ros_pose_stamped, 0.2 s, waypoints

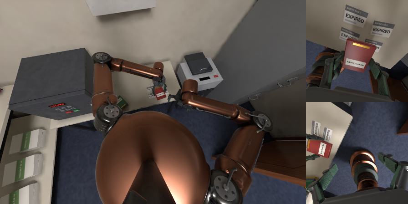R 401 0 223, 0 0 -100, 0 -100 0, 138. L 480 198 105, -14 -19 -97, 78 -62 1, 89. Camera 84 29 954, 31 19 -93, 52 -86 0
right_pose: {position: {x: 0.4007, y: -0.0001, z: 0.2228}, orientation: {x: -1.000, y: 0.000, z: 0.001, w: 0.000}}
right_gripper: {position: 0.1380}
left_pose: {position: {x: 0.4798, y: 0.1981, z: 0.1048}, orientation: {x: 0.894, y: 0.433, z: -0.104, w: 0.055}}
left_gripper: {position: 0.0890}

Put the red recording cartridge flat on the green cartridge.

right_pose: {position: {x: 0.4005, y: 0.0001, z: 0.2231}, orientation: {x: -1.000, y: 0.000, z: 0.000, w: 0.000}}
left_pose: {position: {x: 0.4380, y: 0.2427, z: 0.1131}, orientation: {x: 0.878, y: 0.463, z: -0.106, w: 0.059}}
left_gripper: {position: 0.0801}
